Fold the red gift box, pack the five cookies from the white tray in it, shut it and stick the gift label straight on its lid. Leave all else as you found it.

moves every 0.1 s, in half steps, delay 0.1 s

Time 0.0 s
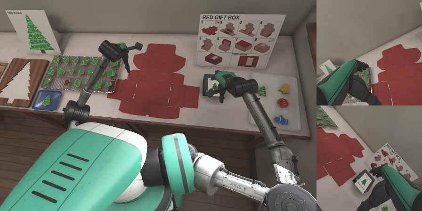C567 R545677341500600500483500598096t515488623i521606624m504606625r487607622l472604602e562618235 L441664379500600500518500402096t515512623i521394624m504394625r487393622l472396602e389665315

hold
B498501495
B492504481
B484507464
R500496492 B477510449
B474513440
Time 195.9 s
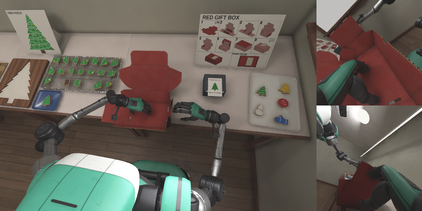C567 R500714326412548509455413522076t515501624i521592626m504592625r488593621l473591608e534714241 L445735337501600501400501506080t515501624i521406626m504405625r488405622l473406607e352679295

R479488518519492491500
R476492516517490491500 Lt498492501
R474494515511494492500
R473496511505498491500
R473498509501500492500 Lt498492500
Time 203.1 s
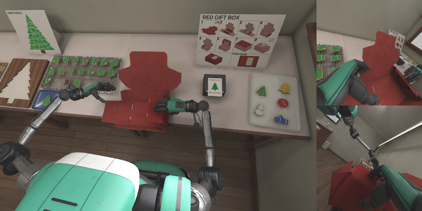C567 R480718331436576508424435509076t515501624i521592626m504592626r488593621l473590609e533712248 L407703355583549471475486404079t515500624i521406626m504406625r488405622l473406607e325665270

Rm500499499 L497490531480474489500
L500490535482474489500
L505490538482474489500
Rm500498500 L505490540480474491500
L508492543480476491500e510494523
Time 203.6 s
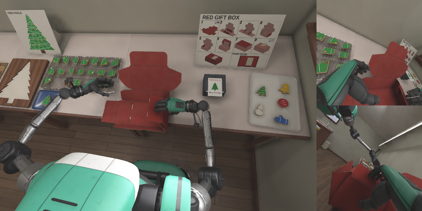C567 R480718331436576508424436509076t515501624i521592626m504593625r488593621l473590609e533712248 L407700364591537483493471404079t515500624i521406626m504406625r488405622l473406607e326665272

L510490545482476489500
Rm500498501 L510490547482474489500
L512494547482474491500
L513510551487482494500
L519530550
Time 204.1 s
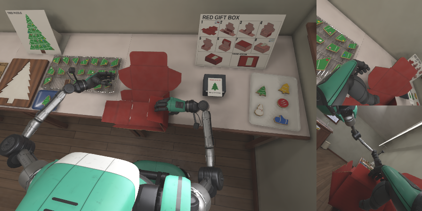C567 R480717331436576508424435509076t515501624i521592626m504592625r488593621l473590609e533712248 L410697378597526500512454412079t515500624i521406626m504406625r488405622l473406607e331665280

L535530537
L553516515
L553502499
L539494491
L521494490502500500500
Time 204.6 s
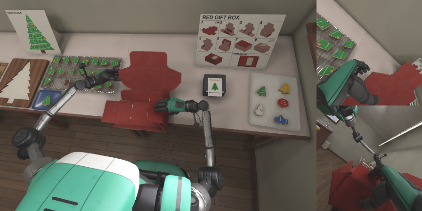C567 R480718332436576508424435509076t515501624i521592626m504593625r488593621l473590609e533712248 L420702383597525501513452413079t515500624i521406626m504406625r488405622l473406607e337668287

L506494489
L499490484504500499500
Rm499498500 L498484478506502499500
L499484474508504499500
L498484474510504496500
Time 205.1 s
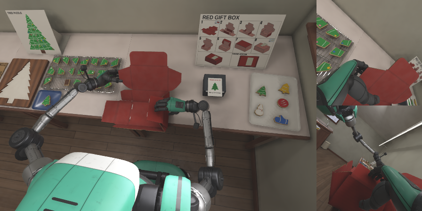C567 R480718331436576508424435509076t515501624i521592626m504593625r488593621l473590609e533712248 L422699379597525501512455411079t515500624i521406626m504406625r488405622l473406607e334667284

L498486474511504496500
L497486472511504496500
Rm500498500 L497488472511504496500
L497488472513504496500i501500499
L498490474514506498500
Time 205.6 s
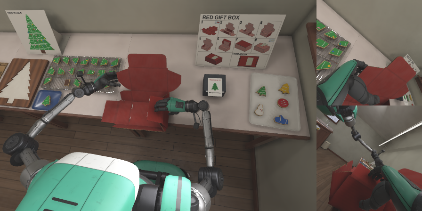C567 R480718331436576508424435508076t515501624i521592626m504592625r488593621l473590609e533712248 L421695372598521500508465407079t515500624i521406626m504406625r488405622l473406607e330667277

L496492474514506498500
L495492472514506498500
L495494470511504496500
L497494470511504496500i500502501
L497494470514506498500
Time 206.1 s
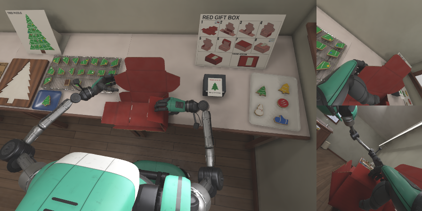C567 R480718331436576508424435508076t515501624i521592626m504592625r488593621l473590609e533712248 L420693365598519499503475403080t515500624i521405625m504406625r488405622l473406607e327668272

L495494470514506498500
L495496468514506498500
L497500470514506498500
L495502472512504498500i499502500
L498500476510504496500
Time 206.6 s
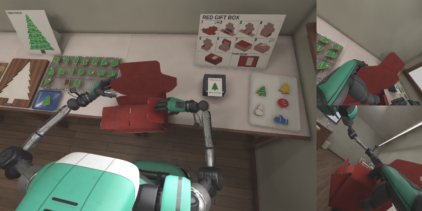C567 R480718331436576508424435509076t515501624i521592626m504592625r488593621l473590609e533712248 L419692357598518496498487401079t515500624i521405625m504406625r488405622l473406607e325671265

L497500482508504499500
hold
hold
hold
Ri500501500 Li501501501
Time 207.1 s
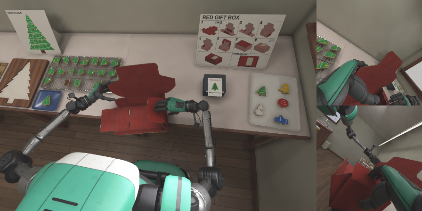C567 R480718331436576508424435509076t515501624i521592626m504592625r488593621l473590609e533712248 L418693353598517495496493400079t515500624i520406625m504406625r488405622l473406607e324673262

hold
R500500500
R504500499
R506500501
R508500501 Li500501500
R510502500
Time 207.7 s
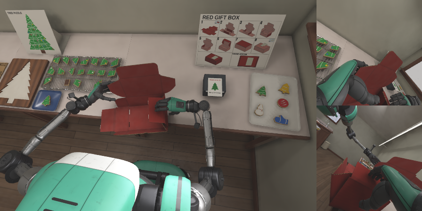C567 R481717331436576508424435509077t515501624i521593626m504593625r488593621l473590609e534712248 L418693353598517495496493400079t515500624i521406626m504406625r488405622l473406607e324673262

R510502500i500499500
R508502499 L501500496e501510494
Rm501497501 L501500492i500500499
L502498487
Ri500499499 L502496486
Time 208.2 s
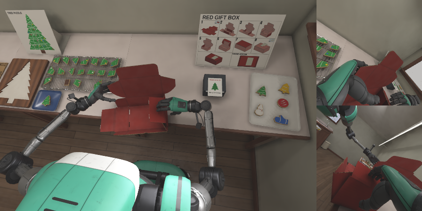C567 R483717331436576508424435509077t515501624i521593625m504593626r488593621l473590609e534711248 L418693352598517495496493400079t515500624i521406625m504406625r488405622l473406607e324673260

Ri500499500 L500498486e498504486
L500500488
Rm500497499 L501500492
hold
Rm500497499 Li499500501
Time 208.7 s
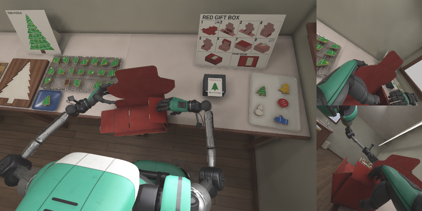C567 R483717331436576508424435509076t515501624i521592625m504592625r488593621l473591609e534711248 L418692349598517495496493400079t515500624i521406625m504406625r488405622l473406607e323674258

Rm500497500
Ri500501500
hold
Li501500500
R500502500 L500500498
R502502500 L501500494
R504502501 L501500492
R502504502 L500500490e500510488
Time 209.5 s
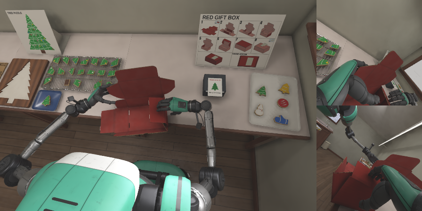C567 R483717331436576508424435509076t515501624i521593625m504592625r488593621l473591609e534711248 L418692349598517495496493400079t515500624i521405626m504406625r488405622l473406607e323673258

Ri500499500m499497501 L502500489
R500506500 L502502489i499501499
R498508500 L500500490
R498510500 L501502492
R496512501 L501500494i500501500e503510491
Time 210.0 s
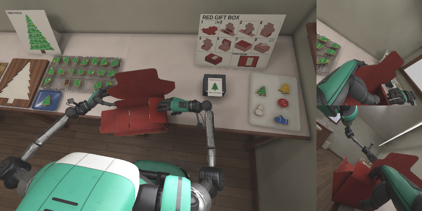C567 R484718332436576508424435508077t515501624i521593625m504593626r488593621l473591609e534711248 L419693346598517495496493400079t515500624i521405625m504406625r488405622l473405607e323674255

R496512501m500495500 L503500495
R496514501 L501500496500500498500
R496514501 Li500502501l499498499
R496512501m500493500
Ri500498500
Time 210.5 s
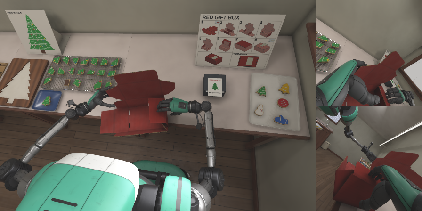C567 R483720332435576508425435508078t515501624i521593625m504595625r488593621l473591609e534712248 L419693345599516495496493400079t515500624i521406625m504406625r488405622l473405607e323676254

Rm499492500
Ll499497499
Ri500498501 Ll499496498
Rm500492500 Ll500498499
Ri500497501m500491500
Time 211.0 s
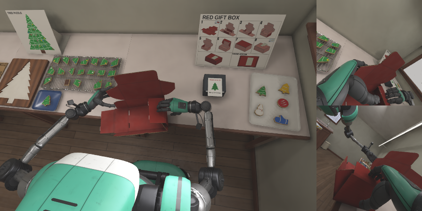C567 R483720331435576508425435508077t515501624i521593625m504594625r488593621l473591608e534712248 L419693345599516495496493400079t515500624i521406625m504406625r488405622l472404607e323676254

Li501500500l500499500
Li500499500
R500508502m500491500
R502508502m500490500
R504506501i499497500
R504506501 L499502506
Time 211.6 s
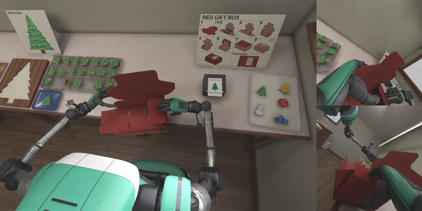C567 R483720332435576508425435508077t515501624i521593626m504594625r488593621l473591608e534712248 L419693345599516495496493400079t515500624i521405625m504406625r488405622l472404607e323676254

R504506501m500490500 L495502517
L482502527
Ri500497500m500489500 L459504534
L438504531
L424504509
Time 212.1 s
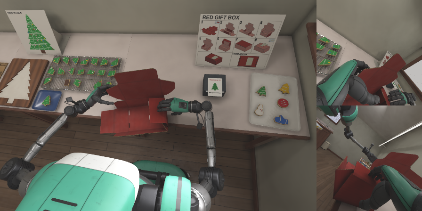C567 R484719332435576508425435508077t515501624i521592625m504593625r488593621l473591608e534711248 L413693350599516495496493400079t515500624i521406625m504406625r488405622l472404607e324679254

Ri500497500 L423504489502500502500e497508458
L446504479511502504500
L471506475517506507500
Rm500489499 L490508467524510510500
L497510460528510511500
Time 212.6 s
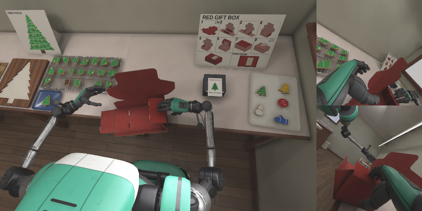C567 R484719332435576508425435508076t515501624i521592625m504593625r488593621l473591608e534711248 L398695346598521494494502400079t515500624i521406625m504406625r488405622l472404607e325683244

L502510451531510513500
L503512445531510513500
Ri500499501 L505512444530510511500e520526450
L506510444530510511500
Rm501490500 L509510446531510513500
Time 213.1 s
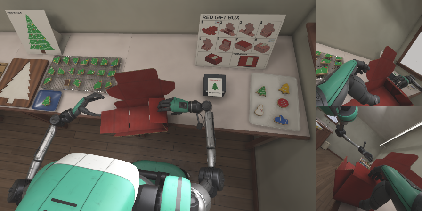C567 R484719332435576508425435508076t515501624i521592626m504592625r488593621l473592608e534711248 L398698333594533494484528405079t515500624i521406625m504406625r488405622l472404607e330691230

Ri501499500 L508510444531510513500
L512510443530510511500
L514510441528510511500
L518508438528510511500e526508449
L520508438531512513500
